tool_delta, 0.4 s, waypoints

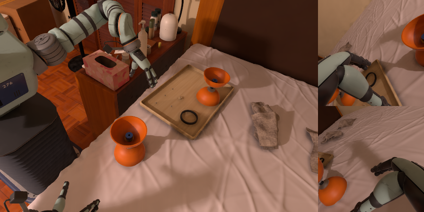R -165 563 166, 21 46 87, 86 33 -38, 81, tips 13 -10 103, 17 88 105, 3 89 105. L -24 463 552, 0 100 0, -85 0 52, 81, tips 12 11 103, 18 -89 104, 3 -89 106. Base. Camera 687, 7 74 67, 100 -9 0

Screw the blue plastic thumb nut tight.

done
